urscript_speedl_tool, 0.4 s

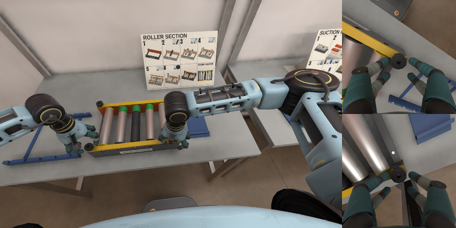R 14 513 231, -1 100 0, 96 1 -29, 38, tips 18 -27 131, 19 27 131, -19 27 131, -19 -27 131. L -335 514 224, 0 100 0, -80 0 -60, 38, tips 19 27 131, 19 -27 131, -19 -27 131, -19 27 131. Base. Camera 613, 0 81 58, 100 0 0

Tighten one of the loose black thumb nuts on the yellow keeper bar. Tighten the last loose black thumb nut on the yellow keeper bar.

speedl(in_tool([0.000, 0.000, -0.001, 0.00, 0.00, 0.04]), a=5) # right
rq_move(209) # right
set_thumb([0.000, 0.029, 0.000]) # right
set_index([0.000, -0.031, 0.000]) # right
set_middle([0.000, -0.028, 0.000]) # right
set_ring([0.000, 0.028, 0.000]) # right
speedl(in_tool([-0.002, -0.001, 0.000, 0.00, 0.01, 0.04]), a=5) # left
rq_move(188) # left
set_thumb([0.000, -0.011, -0.002]) # left
set_index([0.000, 0.008, 0.000]) # left
set_middle([0.000, 0.006, 0.000]) # left
set_ring([0.000, -0.006, 0.000]) # left
set_base([0.000, 0.000, 0.000])
